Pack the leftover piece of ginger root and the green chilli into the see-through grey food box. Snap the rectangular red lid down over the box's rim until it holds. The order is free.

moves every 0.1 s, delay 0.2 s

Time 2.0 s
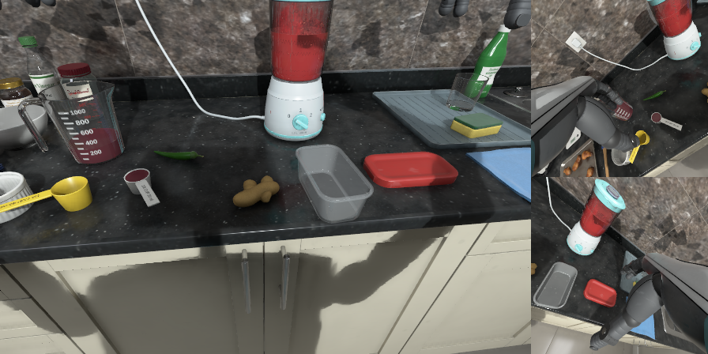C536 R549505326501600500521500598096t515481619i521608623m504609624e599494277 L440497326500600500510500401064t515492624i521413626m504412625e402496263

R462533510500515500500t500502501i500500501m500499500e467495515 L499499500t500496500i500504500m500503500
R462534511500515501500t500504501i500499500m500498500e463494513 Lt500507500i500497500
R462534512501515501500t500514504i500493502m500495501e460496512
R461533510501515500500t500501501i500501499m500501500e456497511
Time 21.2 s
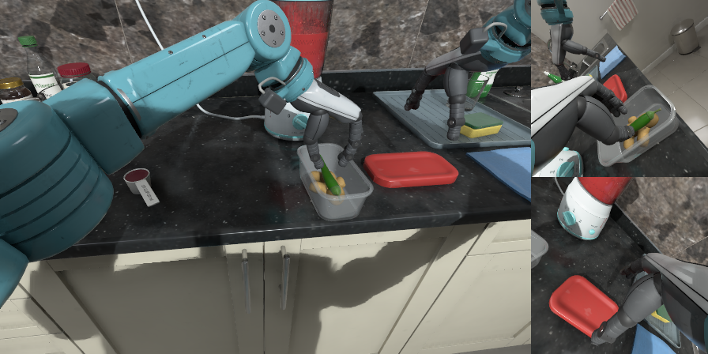C536 R575546361500600500489500599096t515484621i521608623m504610623e615518277 L528551343510599501402511482027t515476624i521437626m504431627e456521287

R499509501i500502499 L456480487499496500500e443488499
R500509501 L453486486499491501500m500501500
R501510501 L451488485499484502500
R500511501 L451489485498478502500
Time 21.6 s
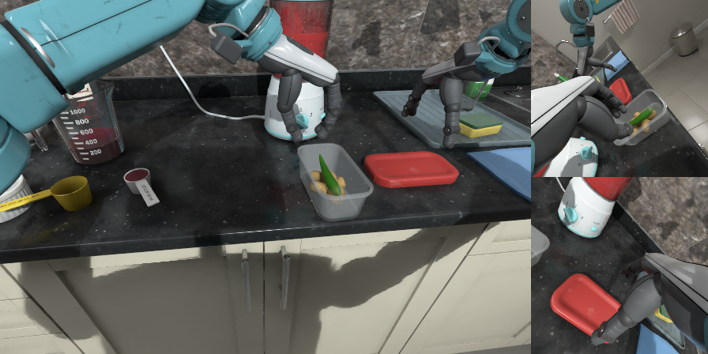C536 R575550361500600500489500599096t515484621i521607624m504610623e615519277 L513540339510599502403510477022t515472624i521436626m504434626e433514286

R500511501 L452489485498475502500
R500510500 L453489485498475502500e456481473
R500510500499501500500 L452489486497475502500e462481471
R500510501 L452489486497475502500e466484470
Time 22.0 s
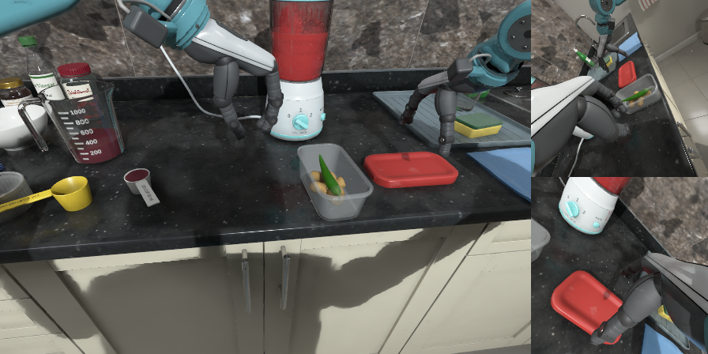C536 R575554361500600500489500599096t515484621i521607624m504610623e616521277 L494536333507600503413507451021t515471624i521435626m504435625e415510280

R500508502 L452489486498475502500e470486470
R500507501 L453489486498475502500e474487470
R500506500 L456490487498477502500
R500507500 L461491489498480502500
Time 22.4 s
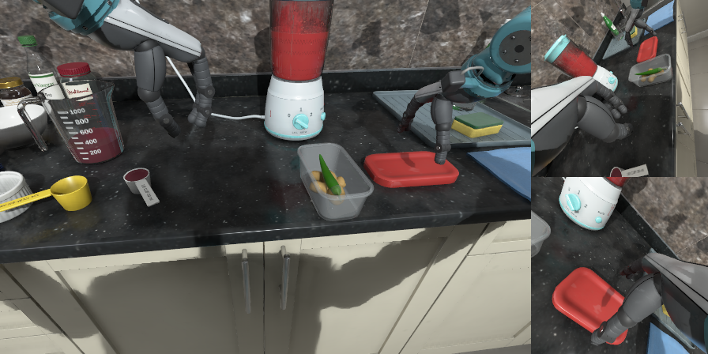C536 R575558362500600499490501600096t515484621i521607624m504610623e616522277 L471530326503600502441504420021t515471624i521435626m504435625e397501263

R500507501 L470493491498485502500
R500506501 L478495494499489502500
R500504500 L488497497
L496499499
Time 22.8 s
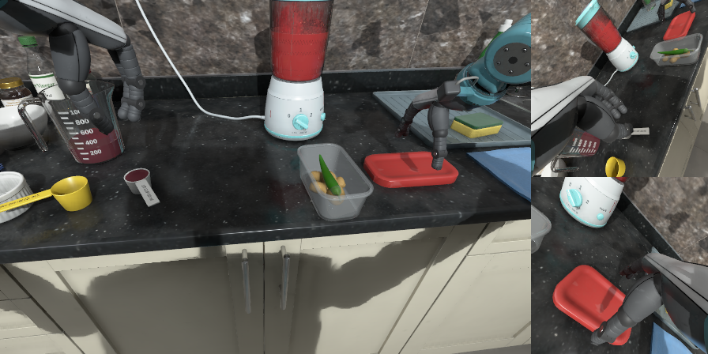C536 R575561362500600499490501600096t515484621i521607624m504610623e616523277 L455527322501600500464501407021t515471624i521435626m504435625e391500256

L500500500500500500500
Ri500503498
hold
R500502500
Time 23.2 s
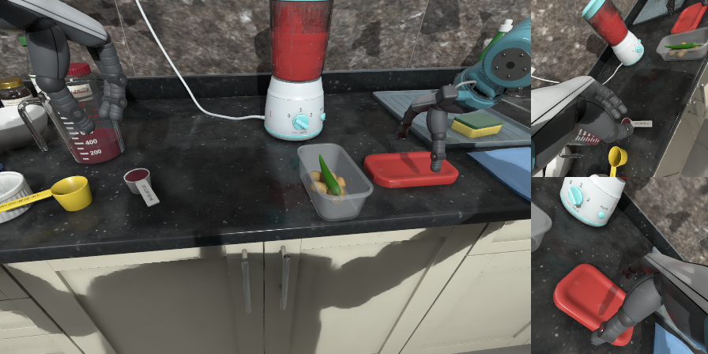C536 R575562362500600499490501600096t515484621i521607624m504610623e616523277 L453526321500600500467500406021t515471624i521435626m504435625e390500255

R500511501
R500521501
R500524500
R500520499
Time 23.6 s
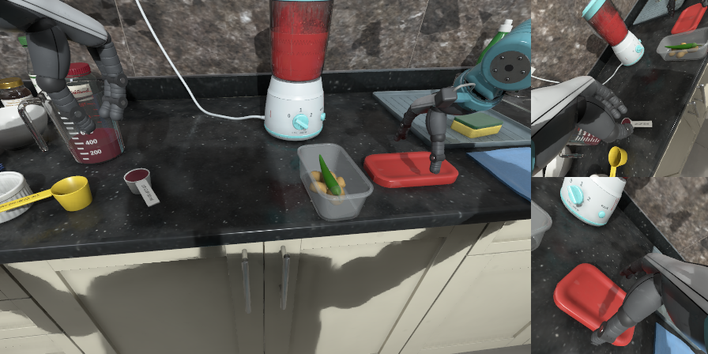C536 R575564362500600500490500600096t515484621i521606624m504610623e616524277 L453526321500600500467500406021t515471624i521435626m504435625e390500255

R500511500
hold
hold
hold
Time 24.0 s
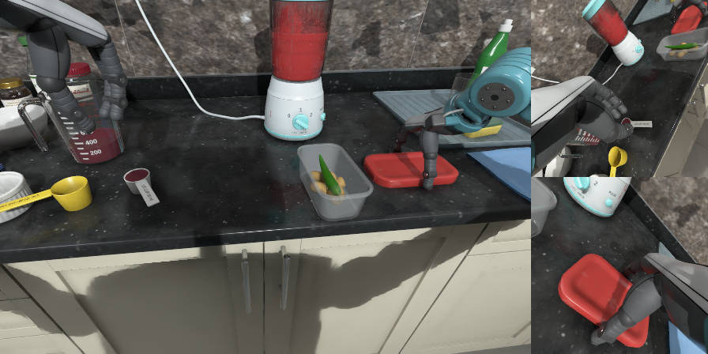C536 R575572362500600499490501600096t515484621i521606624m504610623e617527277 L453526321500600500467500406021t515471624i521435626m504435625e390500255

Rt500506502i500494501m500495502
hold
Rt500505502i500495501
Rt500499500i501504499m500496501
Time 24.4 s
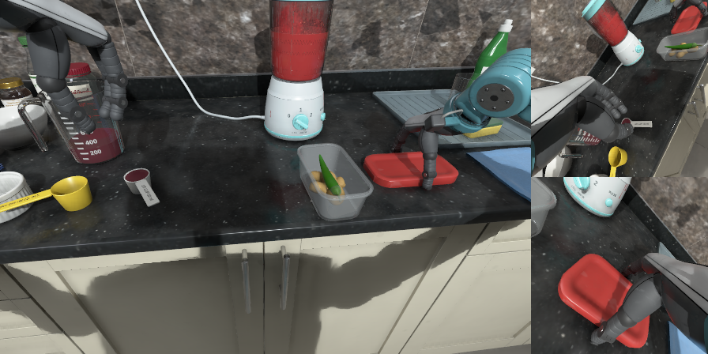C536 R575572362500600499490501600096t515485621i521604625m504610623e617527277 L453526321500600500467500406021t515471624i521435626m504435625e390500255

Rm500494501
hold
Rm500495500
Rm500496500
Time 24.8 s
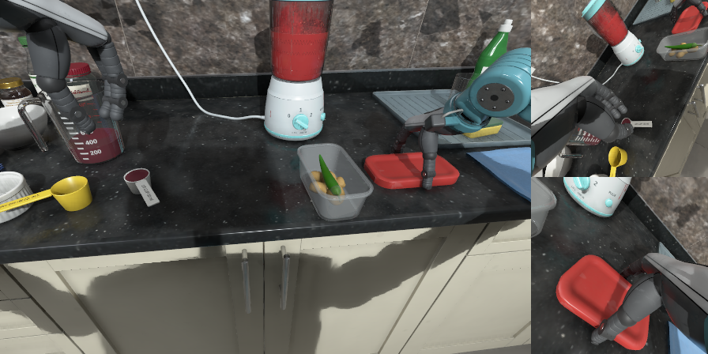C536 R575572362500600500490500600096t515485622i521603625m504603625e617527277 L453526321500600500467500406021t515471624i521435626m504435625e390500255

Rm500496500
Rm500495500
Rm500495500
Rt500502500m500501500
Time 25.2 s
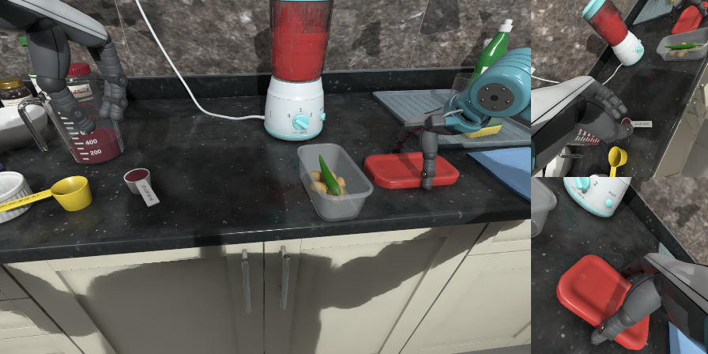C536 R575572362500600500490500600096t515485622i521604625m504598625e617527277 L453526321500600500467500406021t515471624i521435626m504435625e390500255

Rt500515504i499492502m500497500
Rt500529505i499483504m500492500
Rt500537505i499477504m500486500
R500501500m500485500
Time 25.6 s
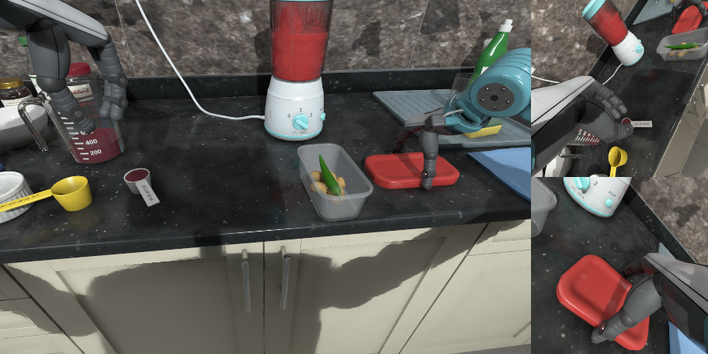C536 R575572362500600500490500600096t516487622i521602625m504598625e617527277 L453526321500600500467500406021t515471624i521435626m504435625e390500255

Rt501538504i500476502m500482499
hold
hold
L500500500
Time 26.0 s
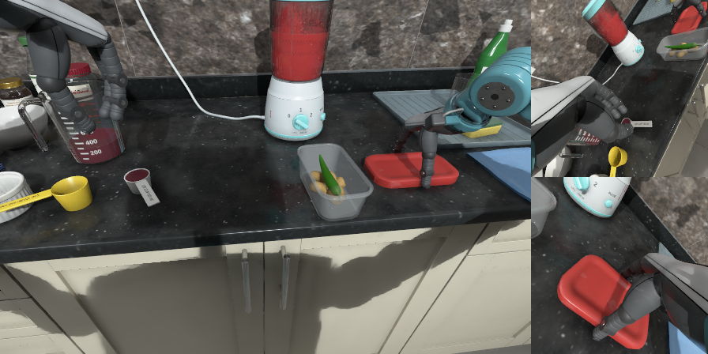C536 R574571362500600499490501600093t515489623i521598627m504597626e617527277 L453526321500600500467500406021t515471624i521435626m504435625e390500255

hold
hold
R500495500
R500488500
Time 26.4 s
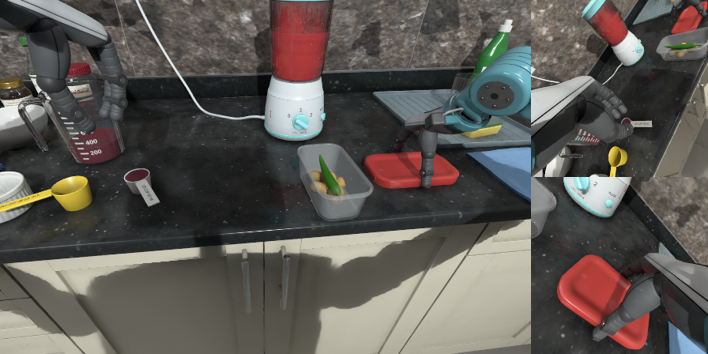C536 R574571362500600499490501600093t515489623i521597626m504597625e617527277 L453526321500600500467500406021t515471624i521435626m504435625e390500255

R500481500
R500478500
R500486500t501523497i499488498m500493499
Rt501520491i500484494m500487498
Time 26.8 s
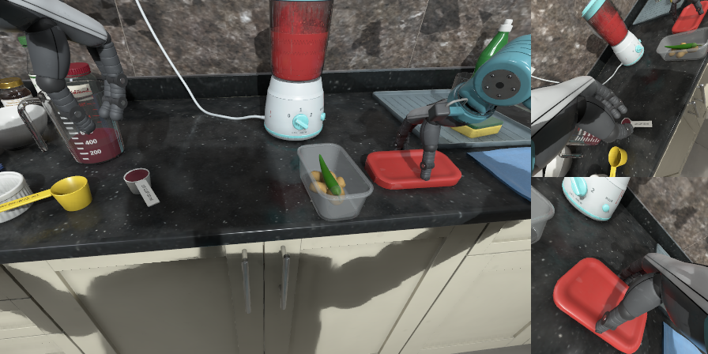C536 R574566362500600499490501600059t515511628i521583628m504585625e617525277 L453526321500600500467500406021t515471624i521435626m504435625e390500255

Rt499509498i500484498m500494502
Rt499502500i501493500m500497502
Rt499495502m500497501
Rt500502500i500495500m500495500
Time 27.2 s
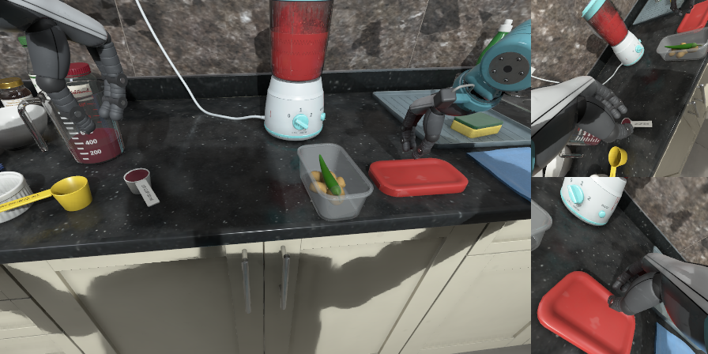C536 R574563362500600499490500600014t516538623i521562625m504573625e616524277 L453526321500600500467500406021t515471624i521435626m504435625e390500255

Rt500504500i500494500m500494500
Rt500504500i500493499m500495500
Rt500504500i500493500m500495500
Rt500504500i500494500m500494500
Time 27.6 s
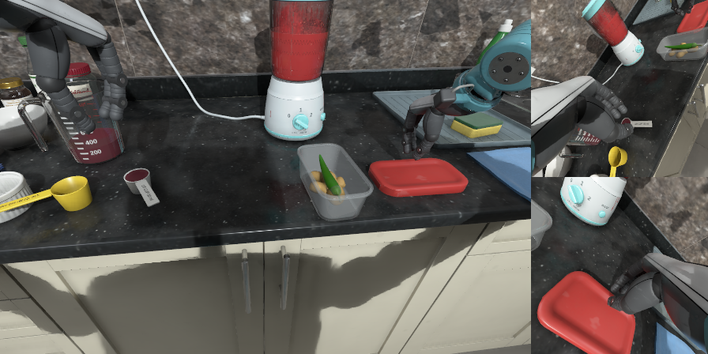C536 R574563362500600500490500600011t516538624i521558626m504569625e616524277 L453526321500600500467500406021t515471624i521435626m504435625e390500255

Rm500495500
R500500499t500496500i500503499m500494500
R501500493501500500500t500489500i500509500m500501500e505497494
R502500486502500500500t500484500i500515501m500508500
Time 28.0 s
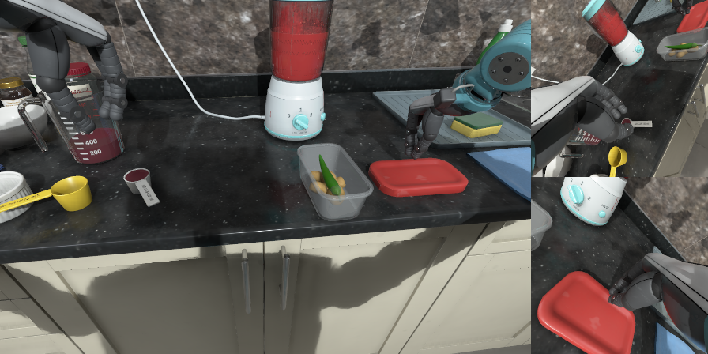C536 R574563362500600499490500600001t515541625i521552626m504562626e616524277 L453526321500600500467500406021t515471624i521435626m504435625e390500255

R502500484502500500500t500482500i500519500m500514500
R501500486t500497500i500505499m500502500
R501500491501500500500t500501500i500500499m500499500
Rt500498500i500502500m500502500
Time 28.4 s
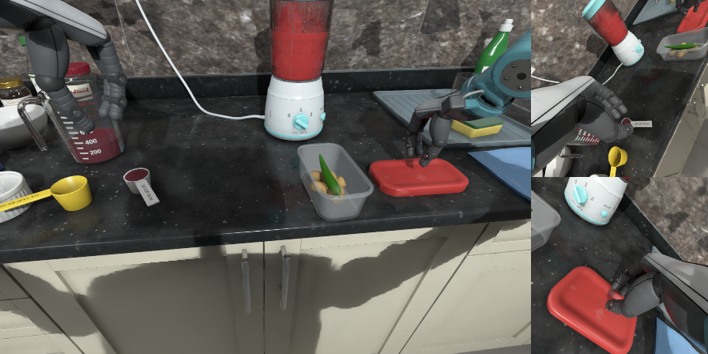C536 R575563357500600502490498599025t515527625i521566627m504568626e620524273 L453526321500600500467500406021t515471624i521435626m504435625e390500255

Rt500490500i500510500m500510500
Rt500484500i500516500m500515500
Rt500482500i500518500m500517500
Rt500481500i500518500m500518500
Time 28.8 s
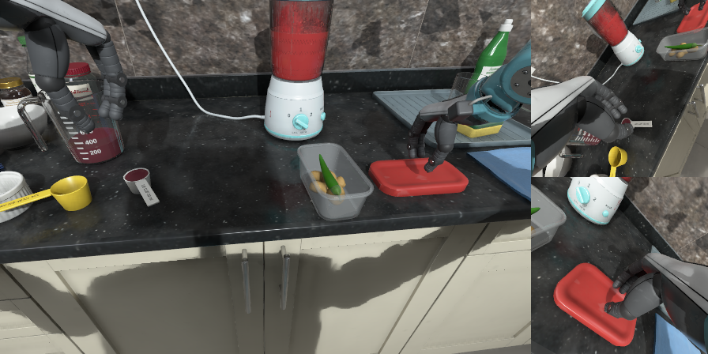C536 R575563355500600503490497599038t515521625i521574626m504574626e621524271 L453526321500600500467500406021t515471624i521435626m504435625e390500255

Rt500481499i500517499m500518499
Rt500482498i500513499m500518499
Rt500483496i500516496m500517497
Rm500511498
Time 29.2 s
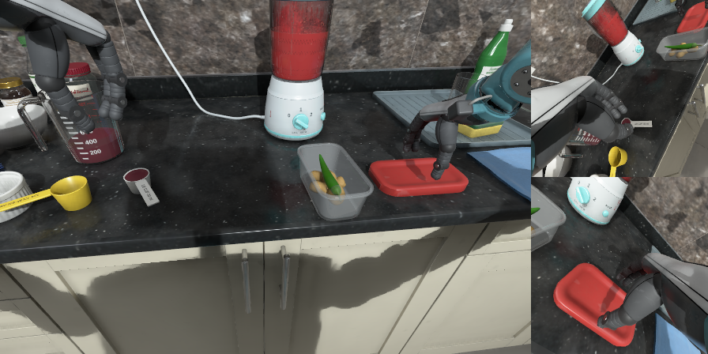C536 R575563355500600503490497599078t515500625i521594626m504594626e621524271 L453526321500600500467500406021t515471624i521435626m504435625e390500255

hold
Rt500498499
hold
hold
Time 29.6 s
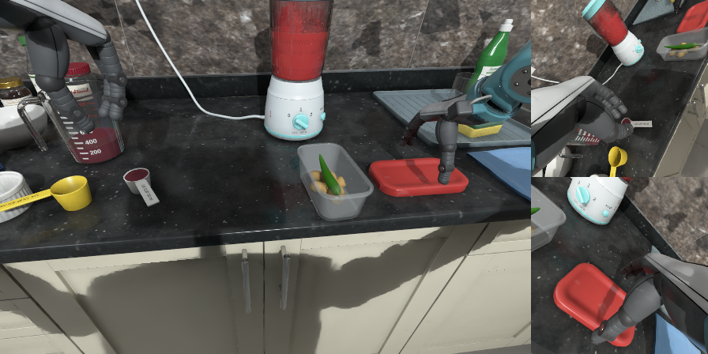C536 R575563355500600503490497599096t515484621i521609622m504610623e621524271 L453526321500600500467500406021t515471624i521435626m504435625e390500255

R500510500
R500519500
R500521500
R500517500
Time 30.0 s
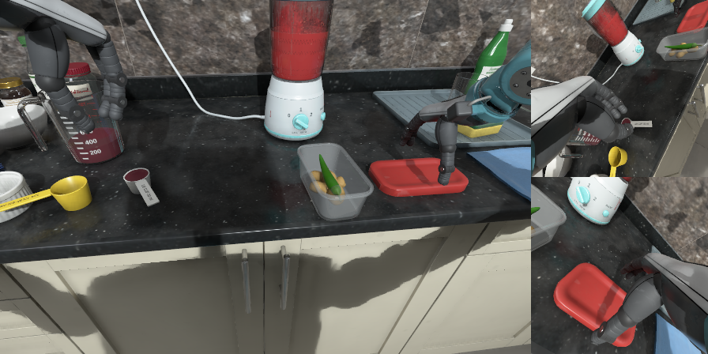C536 R575564355500600503490497599096t515484621i521610622m504610623e621525271 L453526321500600500467500406021t515471624i521435626m504435625e390500255

R500510500
hold
hold
hold
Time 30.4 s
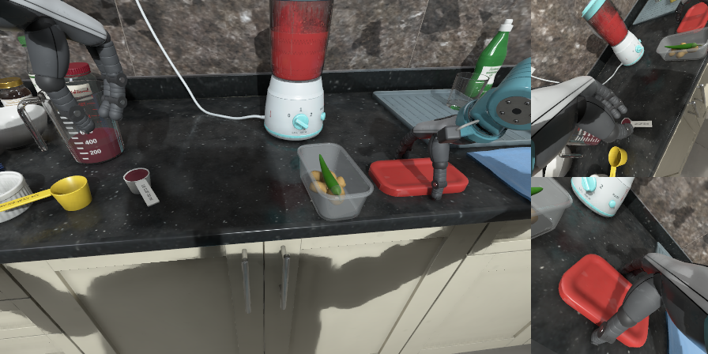C536 R575571355500600503490497599096t515484621i521610622m504610623e622527271 L453526321500600500467500406021t515471624i521435626m504435625e390500255

Rt500505502i500496502m500495502
hold
Ri500495502
Rt500503502i500496502m500496501
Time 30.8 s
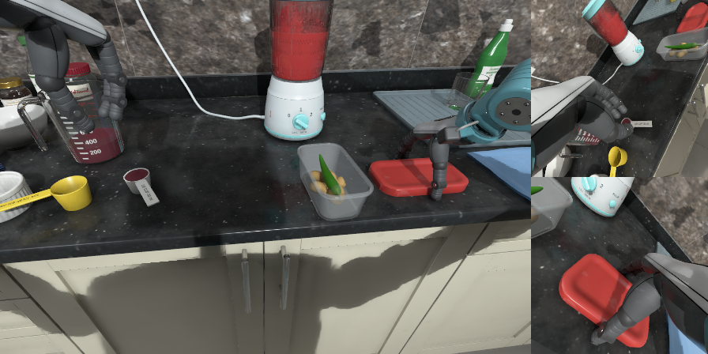C536 R575571355500600503490497599096t515485621i521609622m504609624e622527271 L453526321500600500467500406021t515471624i521435626m504435625e390500255

Rm500495500
Rt500502501m500495500
Rt500498500i500502500m500495500
Rt500504501i500496501m500499500
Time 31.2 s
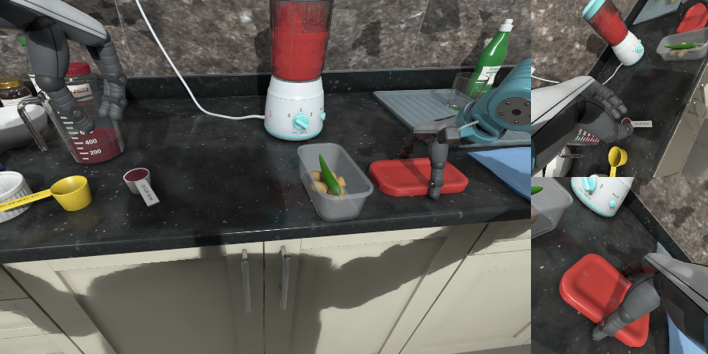C536 R575571355500600503490497599096t515489623i521604625m504602625e622527271 L453526321500600500467500406021t515471624i521435626m504435625e390500255

Rt500515504i499489503m500496501
Rt500526505i499484504m500493501
Rt500529504i499484503m500492500
Rt501530504i500483503m500491500
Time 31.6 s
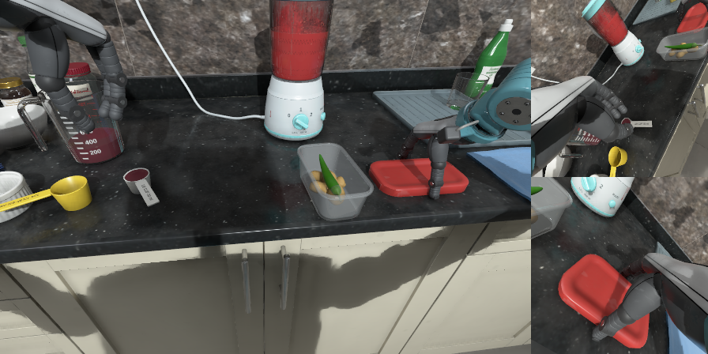C536 R575571355500600503490497599096t515489623i521602625m504600625e622527271 L453526321500600500467500406021t515471624i521435626m504435625e390500255

hold
Ri500482503m500490500
hold
hold
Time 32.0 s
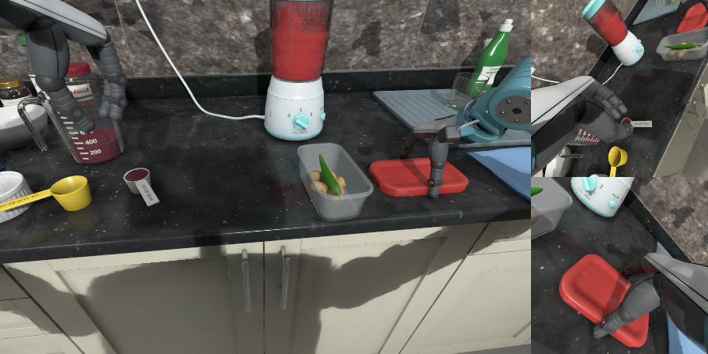C536 R575571355500600502490498599094t515491624i521601626m504600626e622527271 L453526321500600500467500406021t515471624i521435626m504435625e390500255

hold
hold
hold
hold
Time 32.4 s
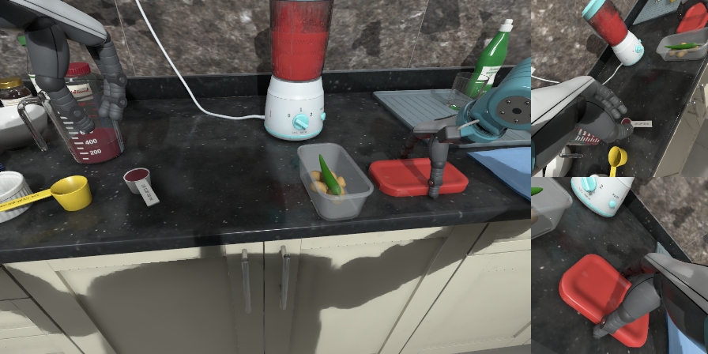C536 R575571355500600502490498599094t515491624i521601626m504600625e622527271 L453526321500600500467500406021t515471624i521435626m504435625e390500255

R500495500
R500487500
R500480500
R500478500
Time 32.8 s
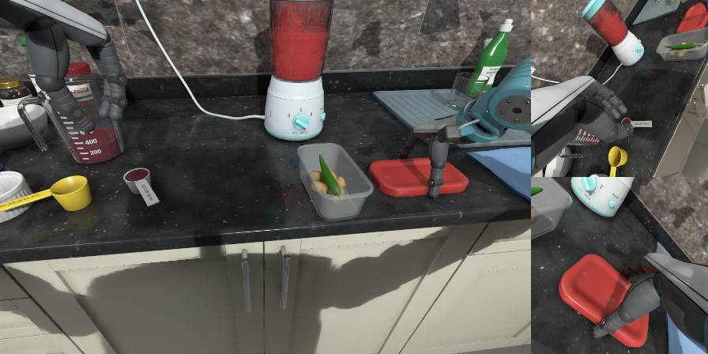C536 R575570355500600502490498599094t516491624i521601626m504600625e622527271 L453526321500600500467500406021t515471624i521435626m504435625e390500255

R500485500
hold
hold
hold
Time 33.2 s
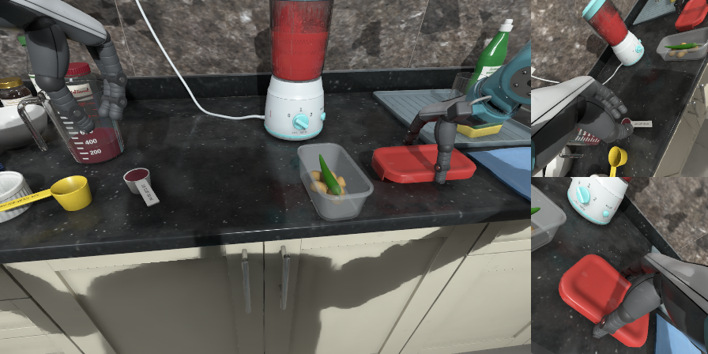C536 R575563355500600503490497599094t516491624i521601626m504600625e621525271 L453526321500600500467500406021t515471624i521435626m504435625e390500255

R500488500
R499475500500502500500
R493469498500510500500e491484507
R486472497500519500500e485479510
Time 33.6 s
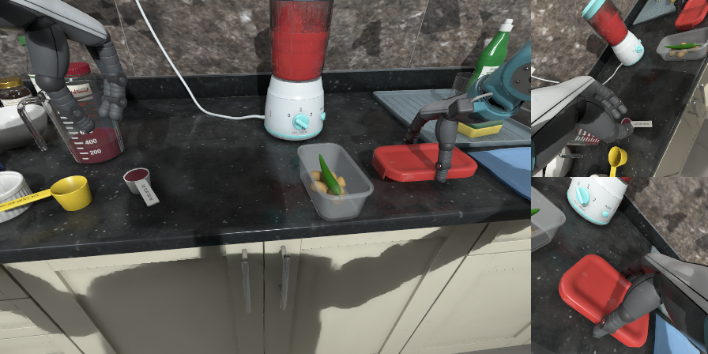C536 R575559355500600503491497600094t516491624i521601626m504600625e620523272 L453526321500600500467500406021t515471624i521435626m504435625e390500255

R479480495500525500500
R474489494500527500500
R471495493500527500500
R471498493500527500500
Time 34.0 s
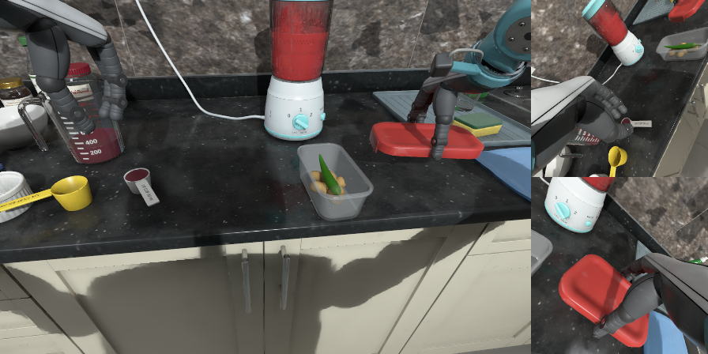C536 R568549353500600502520498598094t516491624i521601626m504600625e613515277 L453526321500600500467500406021t515471624i521435626m504435625e390500255

R470500493500526500500t499527503i499483503
R470501493500526500500
R470500493500527500500e460486517
R470500493499527501500e455480513
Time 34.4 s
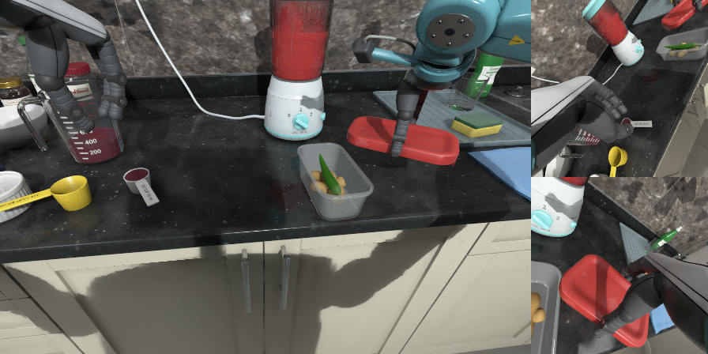C536 R557548351501600502552498585094t515491624i521601626m504600625e602510284 L453526321500600500467500406021t515471624i521435626m504435625e390500255

R470500493500527500500e453478508
R471501493500527500500e451480505
R471502493500526500500e451486504
R472503493500525500500e451491503
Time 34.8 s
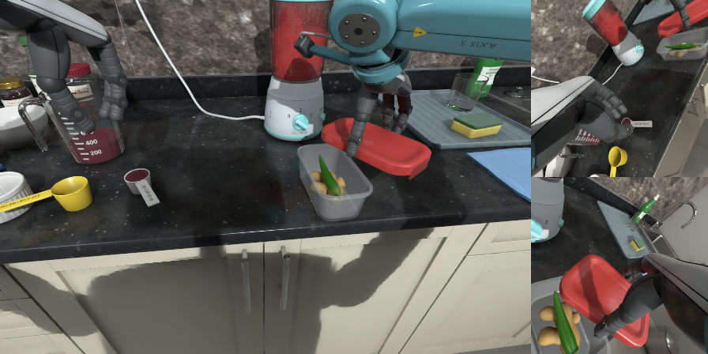C536 R545549348501600501581498558094t515492624i521601626m504600625e583503291 L453527321500600500467500406021t515471624i521435626m504435625e390500255

R475507494500522500500e458500504
R480510495500516500500
R489509497500508500500
R496503499
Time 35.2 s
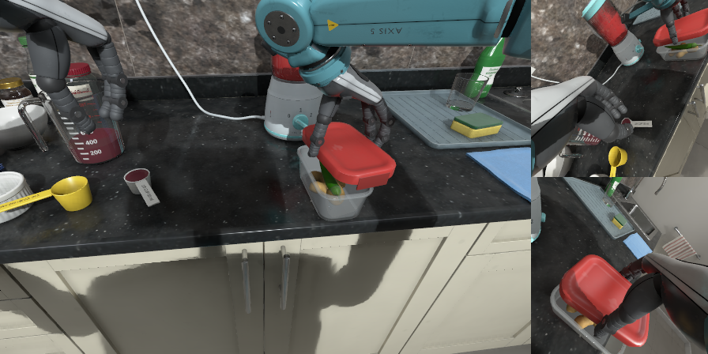C536 R533550345502600501597498524094t515492624i521601626m504600625e563500292 L453526321500600500467500406021t515471624i521435626m504435625e390500255

R499500500500500501500
R500500500t501527504m500489501
R501501500500500500500
R500506501
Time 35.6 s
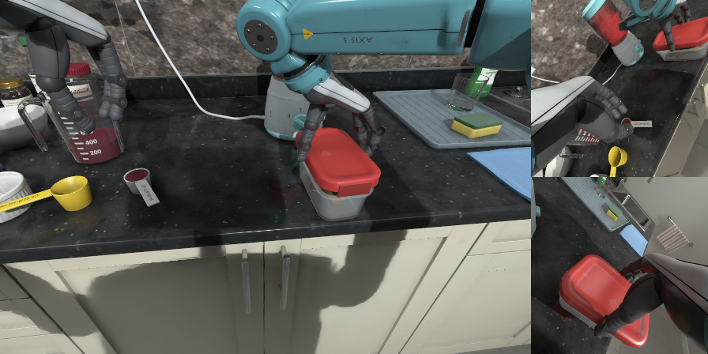C536 R530552344501600501599499517094t515492624i521601626m504600625e560501293 L453526321500600500467500406021t515471624i521435626m504435625e390500255

R500512501500500499500
R500514501
R500511500
R500506500
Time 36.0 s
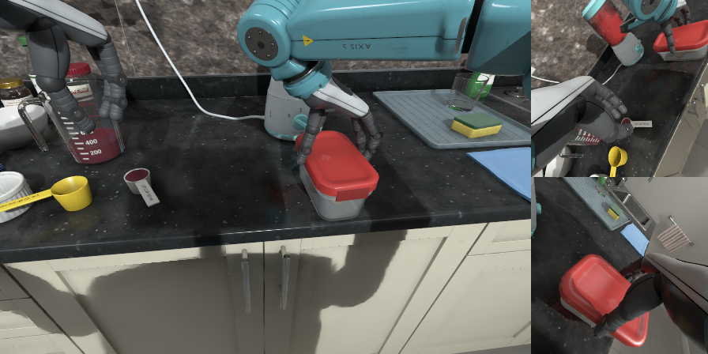C536 R530555344502600501599498517094t515491624i521601626m504600626e560502294 L453526321500600500467500406021t515471624i521435626m504435625e390500255

hold
R500501500
hold
hold
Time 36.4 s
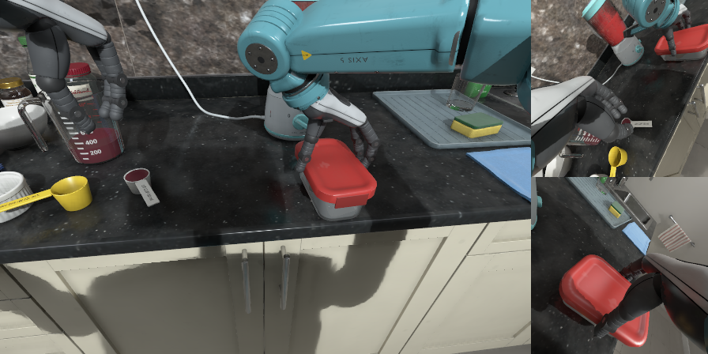C536 R530558344502600501599498517094t515491624i521601626m503600626e560504295 L453526321500600500467500406021t515471624i521435626m504435625e390500255

R500504500
R500507500
R500510500
R500512500
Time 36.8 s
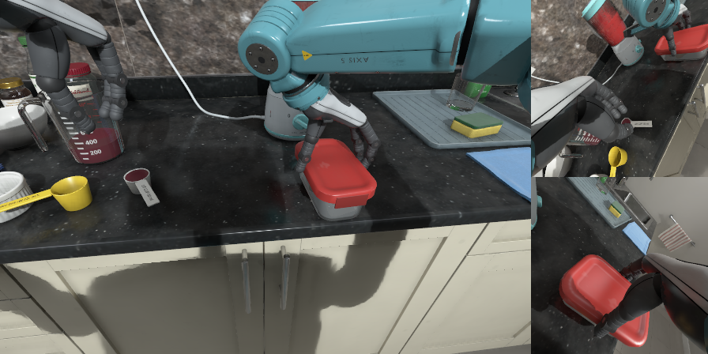C536 R530558344502600501599498517095t515491624i521601626m503600626e560504295 L453526321500600500467500406021t515471624i521435626m504435625e390500255

hold
Rt501528504i500481503m501490500
R499505501
R499500501
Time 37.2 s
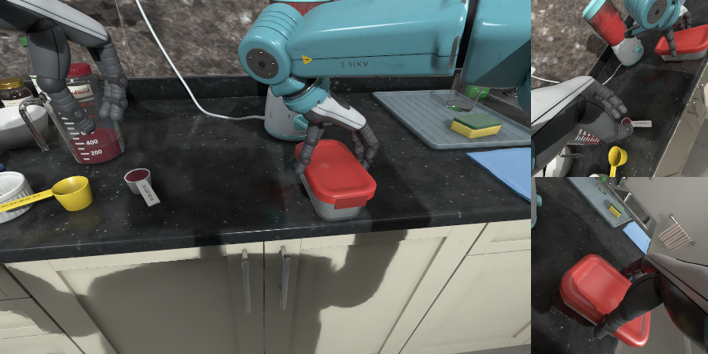C536 R530559345502600502599498517095t515491624i521602626m504600626e560504295 L453526321500600500467500406021t515471624i521435626m504435625e390500256

R499495500
R500492500
R500492500
hold
